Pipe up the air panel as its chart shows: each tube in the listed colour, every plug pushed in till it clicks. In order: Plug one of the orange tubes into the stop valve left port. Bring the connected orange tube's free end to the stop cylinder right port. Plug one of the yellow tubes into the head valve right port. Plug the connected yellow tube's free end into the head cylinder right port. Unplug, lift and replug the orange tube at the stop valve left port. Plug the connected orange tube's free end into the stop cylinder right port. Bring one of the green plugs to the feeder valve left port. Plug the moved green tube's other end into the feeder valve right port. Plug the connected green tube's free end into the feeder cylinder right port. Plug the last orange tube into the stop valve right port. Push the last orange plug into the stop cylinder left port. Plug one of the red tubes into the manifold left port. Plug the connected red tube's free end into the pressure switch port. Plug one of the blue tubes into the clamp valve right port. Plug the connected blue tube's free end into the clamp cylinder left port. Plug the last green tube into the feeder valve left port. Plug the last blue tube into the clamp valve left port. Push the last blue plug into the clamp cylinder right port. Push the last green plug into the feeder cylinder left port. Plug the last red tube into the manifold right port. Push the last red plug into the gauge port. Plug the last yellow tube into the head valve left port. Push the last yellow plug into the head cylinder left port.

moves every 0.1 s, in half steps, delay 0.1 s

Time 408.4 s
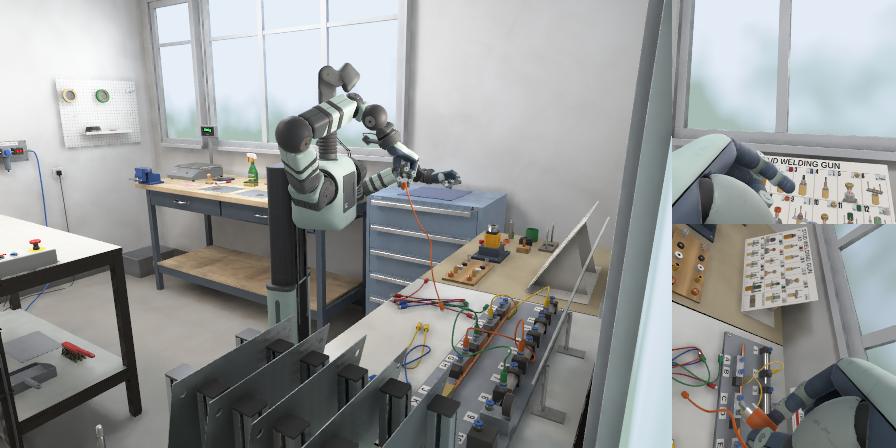C515 R547560571496598480598507518002t520528605i517548605m506538552r492536547e472521540 L616581709530541414411545491017t513481605i513440605m506463562r492466555e518601764

R526562419476522499500t498520493i500482492
R526562419476520499500
R528564421476520499500t497519493i503483493
R529564419476520499500e534500501
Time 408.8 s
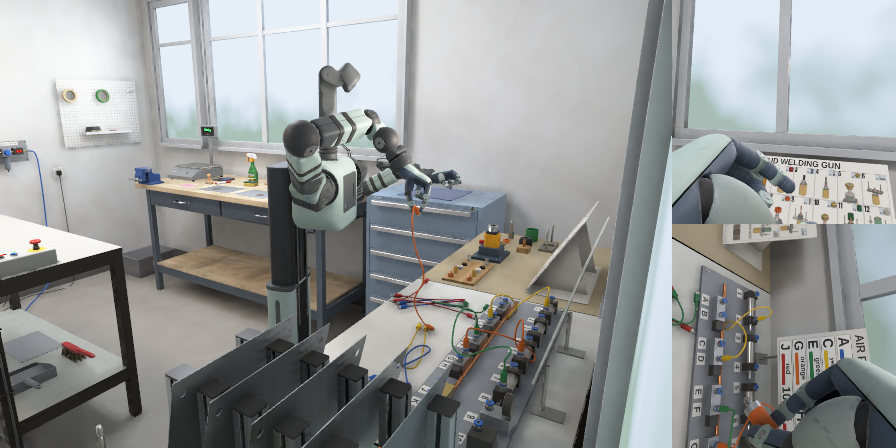C515 R553574553492593464600509501001t520530605i513549605m506538552r492536547e477523538 L616581709530541414411545491017t513481605i513440605m506463562r492466555e518601764

R529564419476520499500e537492508
R529564419476522499500t496518493i503482493e544492511
R529564419476522499500
R529564419476520499500e564502509
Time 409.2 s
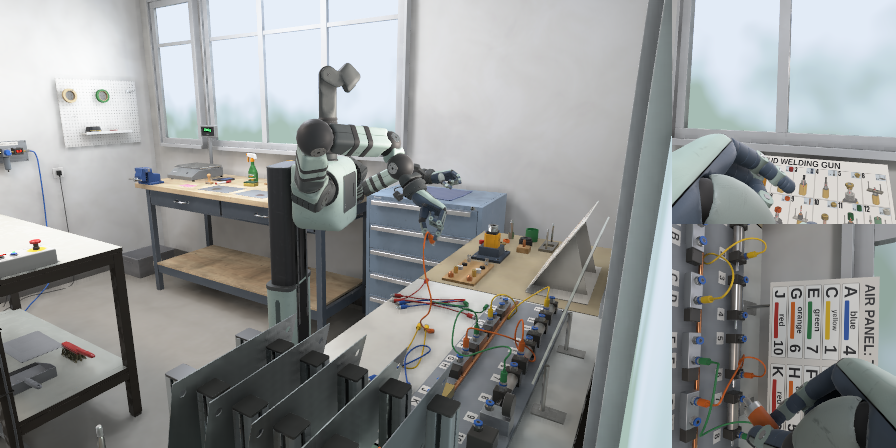C515 R559588535484585449598509484001t519530605i513550606m506538552r492536547e485523538 L616581709530541414411545491017t513481605i513440605m506463562r492466555e518601764

R529566419476520499500t497518493i504480492e572502515
R529570422474520498500
R529574426475520496500
R527580432480516497500
